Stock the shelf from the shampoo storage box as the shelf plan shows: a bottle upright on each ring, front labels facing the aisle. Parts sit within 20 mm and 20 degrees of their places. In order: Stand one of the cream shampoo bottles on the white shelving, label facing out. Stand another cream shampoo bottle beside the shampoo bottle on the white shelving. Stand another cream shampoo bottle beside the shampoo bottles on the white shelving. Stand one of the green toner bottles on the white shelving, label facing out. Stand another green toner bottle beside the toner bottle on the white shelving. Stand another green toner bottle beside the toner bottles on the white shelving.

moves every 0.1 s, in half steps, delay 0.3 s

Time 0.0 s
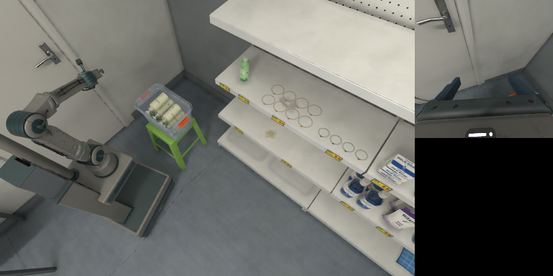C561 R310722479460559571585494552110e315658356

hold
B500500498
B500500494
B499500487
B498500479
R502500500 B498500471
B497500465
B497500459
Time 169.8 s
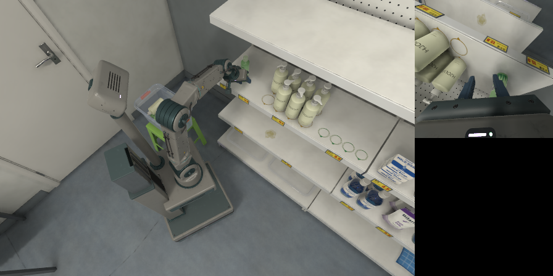C561 R528725449550580533414542529041e452659358

R423546512484444500500
R421546510486444498500
R416546509486442498500
R412548510486442500500
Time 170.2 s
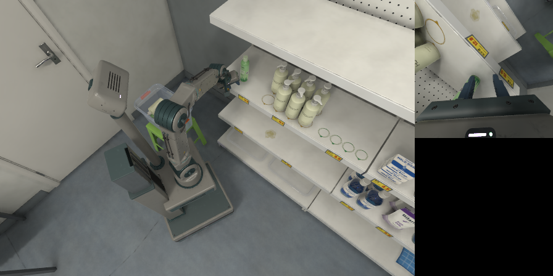C561 R513734453536585538410543488041e450659357

R410548508488442500500
R408548506490444500500
R406548507490444500500
R402548507490442502500
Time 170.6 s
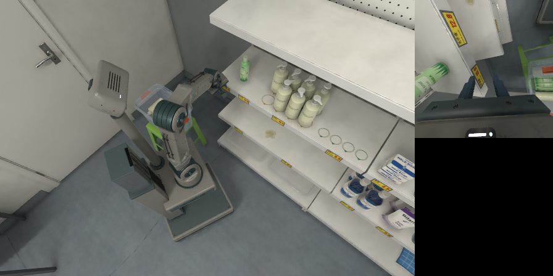C561 R495744455520589541423540450041e449659357

R400546506490442502500
R399546504490442502500
R395546502488442500500
R395546500488444498500
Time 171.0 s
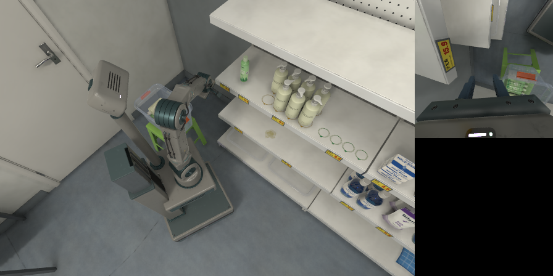C561 R476754457504592539450536421041e450659359

R392546499487444496500
R390546497487444492500
R388544495488444488500
R386542494489446483500
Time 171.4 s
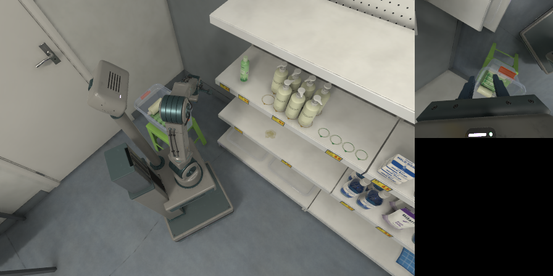C561 R451765458490595528491527404041e454661367

R387540491491448481500
R387538491492448477500
R387534491496450472500
R389532491499452470500
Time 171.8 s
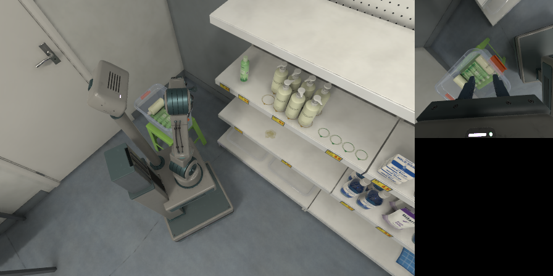C561 R431773457491598517526519405041e455663376

R395530490505456469500
R405526490508460470500
R424518494506468477500
R447512496505478483500
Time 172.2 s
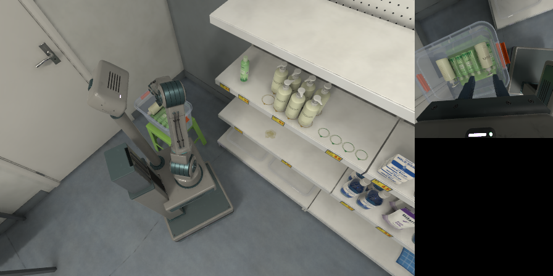C561 R408780455506599514560507420041e447667389

R473506496505488491500
R490502498
hold
hold
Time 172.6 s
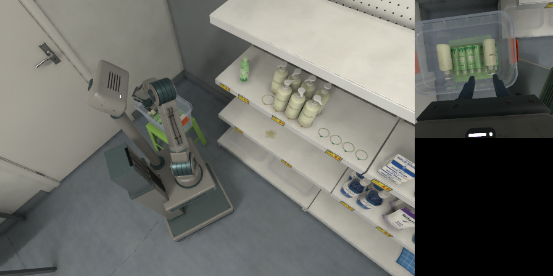C561 R394784454518596520576500435041e435672396

R504522499488500504500
R510546498479500507500
R516574500468502513500
R518588497460502516500
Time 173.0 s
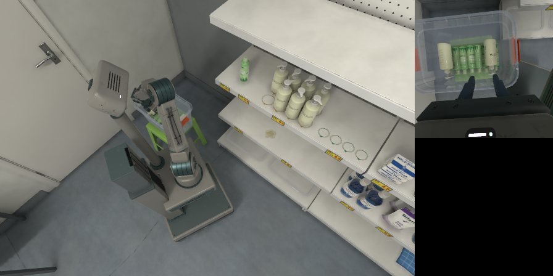C561 R393785454517597519576499435041e435673398

R520602497454504517500
R520606497452506518500
R517606495456506517500
R517606495462506516500
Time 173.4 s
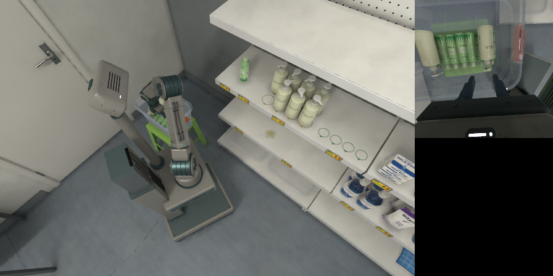C561 R397800454509600497576491436041e440681410

R513600492473504510500
R511590490485504506500
R504572489
R505554493
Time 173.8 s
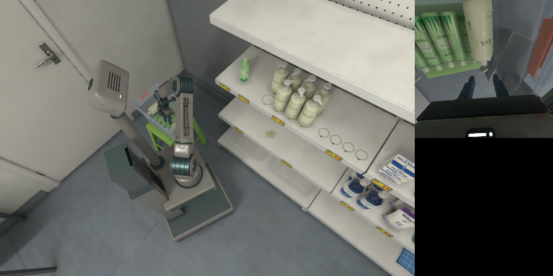C561 R400822453497594467575481437041e450703429

R501530496
hold
hold
hold
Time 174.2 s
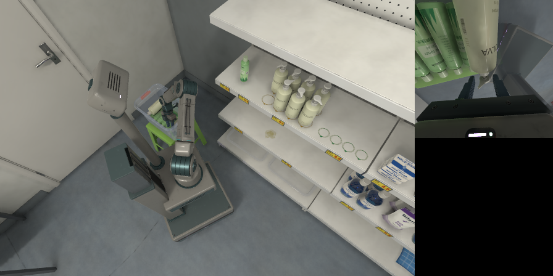C561 R402836451495593463575479437041e452716435

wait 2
R501516494498500500500
R500534486
R499542482498500502500
R498538484498500502500
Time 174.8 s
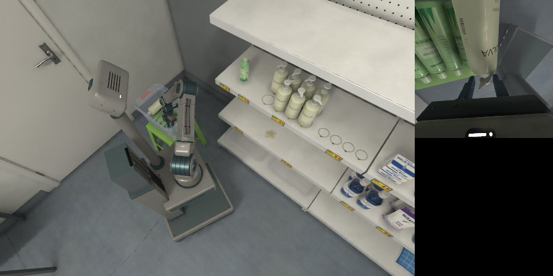C561 R401836451495593464575479437041e451717435

R500532488
R498528488
R498526488
R498524488
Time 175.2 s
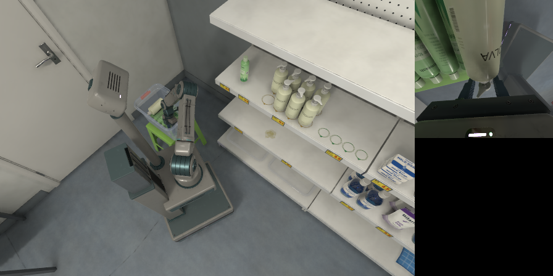C561 R401843448494592462575479437041e451722437

R499516492
R500506498500500500460
hold
R502504498
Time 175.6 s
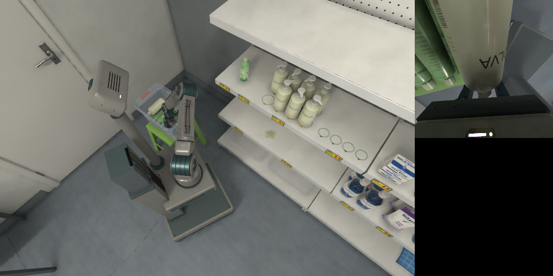C561 R401849446494592462575479437040e450725439

hold
R502500498
R500482500
R500460502
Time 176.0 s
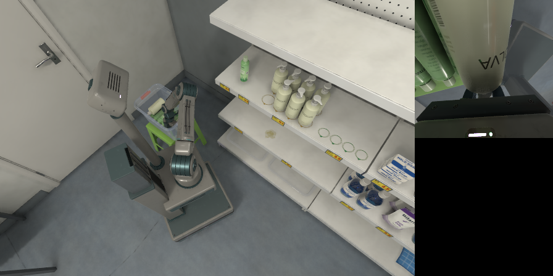C561 R401850446494592462575479437028e450726439

R499444508
R499436508
R498426510502502500500
R496414511502500502500
R496404511503500504500
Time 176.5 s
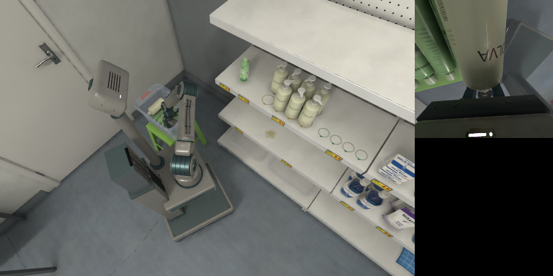C561 R401843446493592461575479437028e451722437

R496398513501500506500
R496394513501502506500
R494392515501502506500
R494392513503500508500e514444459
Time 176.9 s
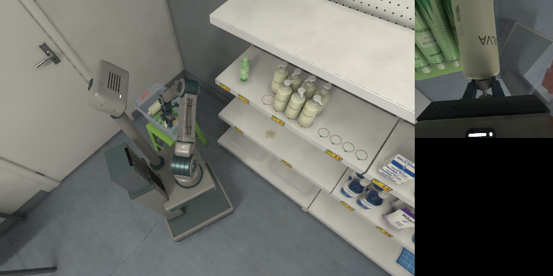C561 R400827448491592462575481437028e455711432

R494390515504500510500e514446459
R492386515502500512500e518450459
R492382515502502514500
R492388513502500516500
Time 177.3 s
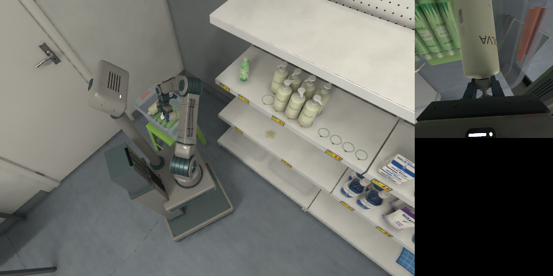C561 R399805451486592462575486436028e459699425

R494396513502500514500
R494418511502500512500
R495440507501500508500
R498468502501500504500
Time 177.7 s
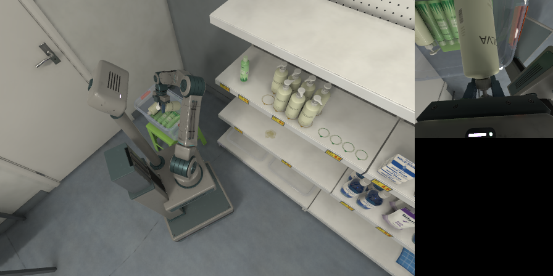C561 R397782454476590464576494435028e464690416

hold
hold
hold
hold
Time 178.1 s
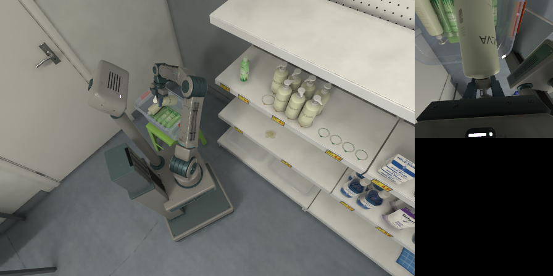C561 R396769455470588464576500436028e466687413

R512490510507512503500
R523482521509524507500
R539472530514536510500
R546466535514544514500
R553460538515550518500
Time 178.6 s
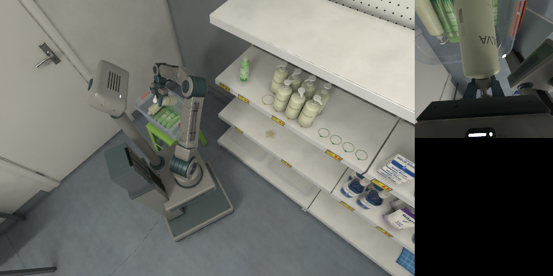C561 R396769456468588465575501434028e467687412

R555458540515552520500
R553456540514552522500
R552454536512550524500
R550450533511548529500
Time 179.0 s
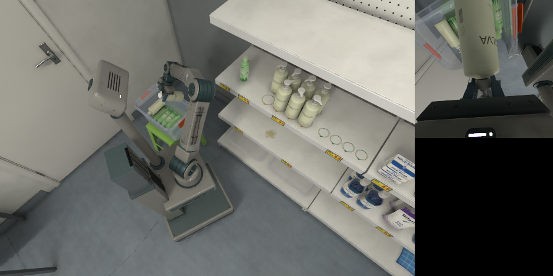C561 R405763463451586485551514415028e476681401

R549448527509546533500
R555446518507546533500
R568446510507548529500
R583446497505552521500e521480404
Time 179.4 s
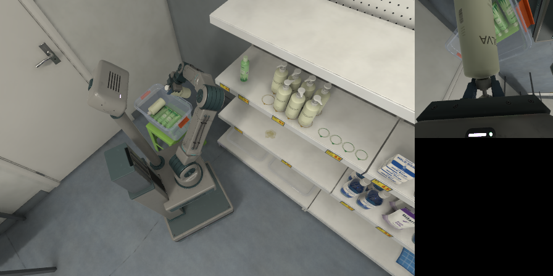C561 R416754470436575512515528405028e486677388

R593448487502554514500
R602450480497556507500
R608452477492556503500
R609454473490556502500
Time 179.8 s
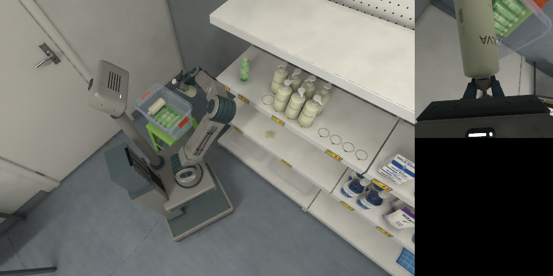C561 R429743472430560539475531408028e495676371

R611456471490556500500
R612460466488556500500e430474426
R614460466486556502500e441484436
R616456464489556506500
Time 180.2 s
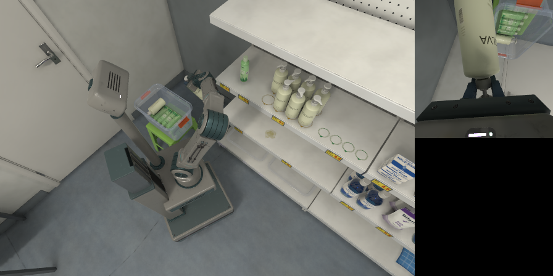C561 R451733468448559562440526424028e485667349

R616456464491556507500
R618456463495558509500
R620458463500558510500
R617458461504556512500
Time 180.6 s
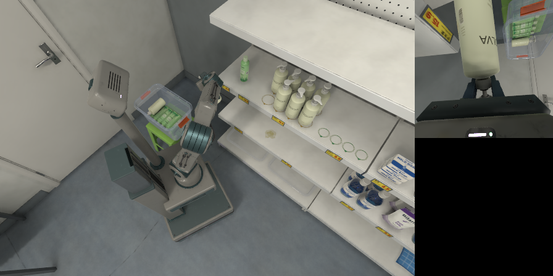C561 R477724459477564573412517456028e468662333

R617460461510556511500
R616462464515556508500
R612464464519554507500e471496494
R606466467525552504500e475498496
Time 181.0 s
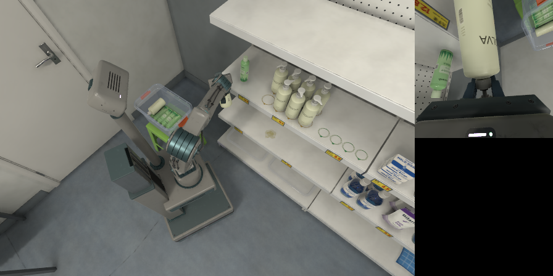C561 R497717452499564577401510490028e462662329

R604468468528550500500
R602470468530550495500
R603472470527548494500
R600480476525540494500
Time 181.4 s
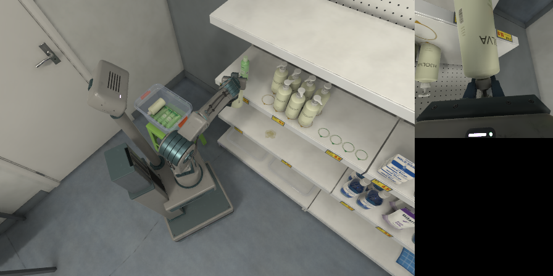C561 R520710445526553581404503528028e457661326

R597488485521528495500
R588498496514510496500
R575508511506496497500
R561516517502490498500
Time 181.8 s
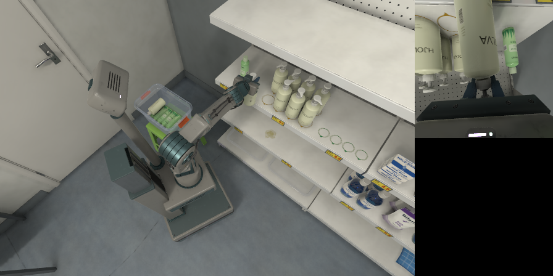C561 R541705439553536577418498558028e459662326

R549516517500492498500
R536512513500494500500
R528508512
R519504507
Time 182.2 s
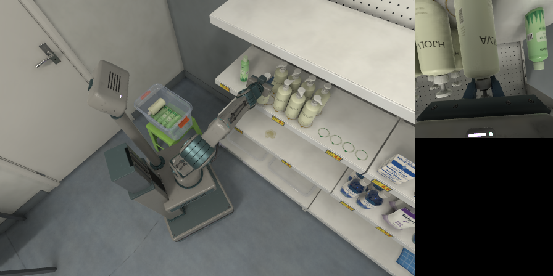C561 R557707439556530578420495559028e476667324

hold
hold
R498498500498500500500
hold
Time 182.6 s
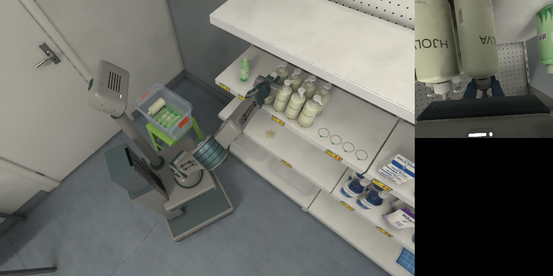C561 R564709442554530579418495557028e484670325

hold
hold
hold
R500502498
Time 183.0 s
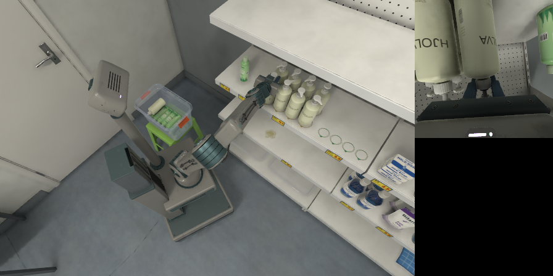C561 R564709442554530579418496557028e484669326

R500506498
R500508498
R498508498
R500498500
hold
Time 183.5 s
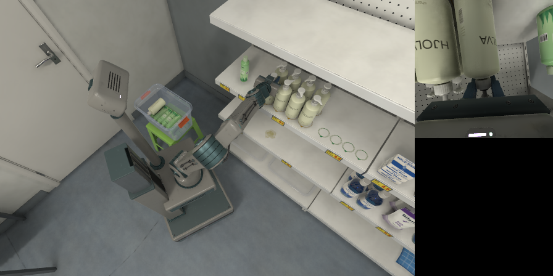C561 R564710441554530579418496557028e484670325

R500498500
hold
hold
hold
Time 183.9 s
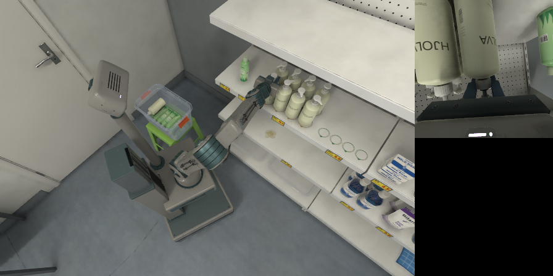C561 R564710442554530579418496557028e484670325

R500500498500500500514
R500500498500500500511
hold
hold
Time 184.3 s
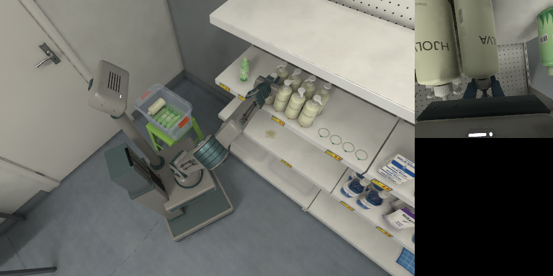C561 R564710442554530579418496557028e484670325

hold
R500498498505506493500
R499494496512512486507
R499492492515522481500
R502492490517530479500
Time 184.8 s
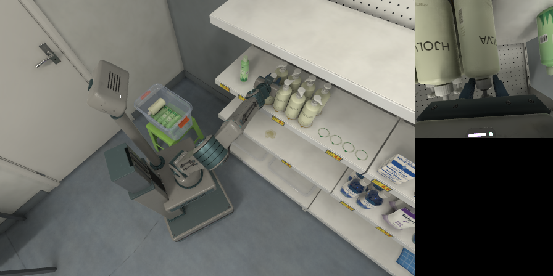C561 R564710441554530579418496557039e484670325

R501494492511540482500
R504500489506548489500e445458588
R505498491501552496500e435458605
R506498489502554498500e454474596
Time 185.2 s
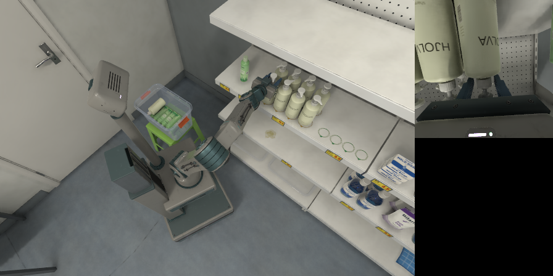C561 R564709440567516572427499568046e485670325

R506494489500554500500e486490577
R502496490500554500500e517506560
R502500490500550500500e540516550
R501504492498546500500e548522547
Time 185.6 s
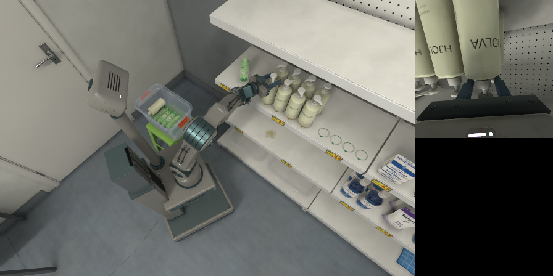C561 R565708438588510546454500589046e475663343

R501502494498536502500e541520540
R499500496500526502500
R499498496500514500500
R500500498500506498460
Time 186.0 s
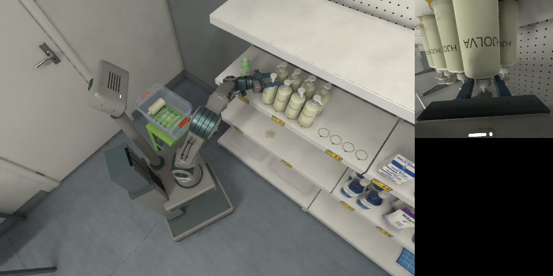C561 R566708436599510513487500599046e481666353

R500500498500502500460
R500500500500500500472
hold
R500500502500498500500
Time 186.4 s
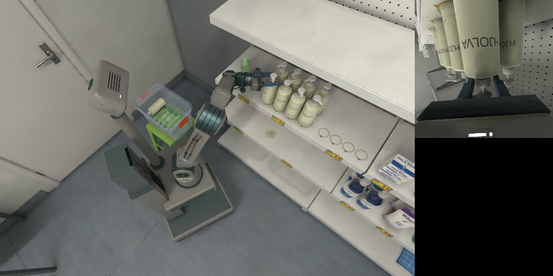C561 R566708436599510500500500600028e485668358

R500494502500490500500
R501490504500478500500
R499490504502468500500
R499494506502460500500e453478459
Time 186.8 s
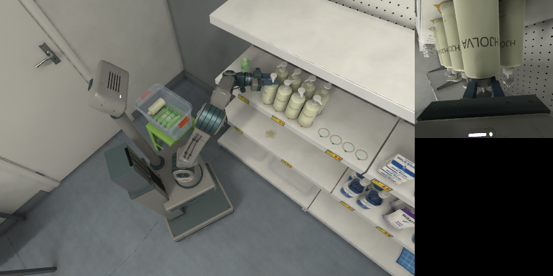C561 R566708436599511501499500600028e485668358

R497498509500456500500
R497498507498454500500
R493498507500452500500e473492456
R495500507500452500500e507506438
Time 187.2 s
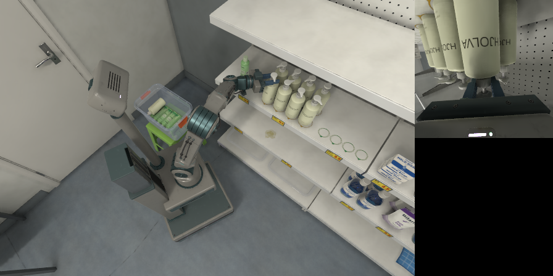C561 R566707437597510521479499598028e477664351

R497500507500452500500
R493498507500452500500
R493494505502456500500
R494492503502460500500
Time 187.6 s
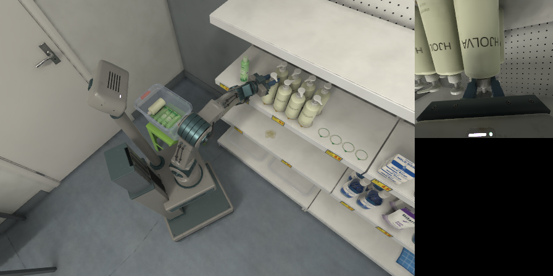C561 R565707438585511551449500586028e472662342

R495492505502466498500
R496494503502476498500
R498494500502486498500
hold
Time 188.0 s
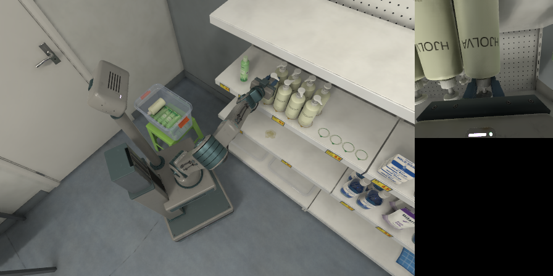C561 R564708439566511574425500566028e486671323

hold
hold
R500498500
hold
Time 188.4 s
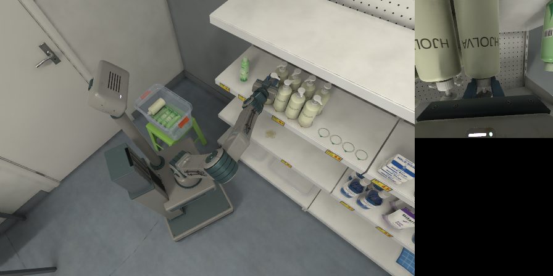C561 R563707440557510582418500557028e493678315

R500500500498504500500
R500502500498506502500
R500504502
R502506500500502500500
hold
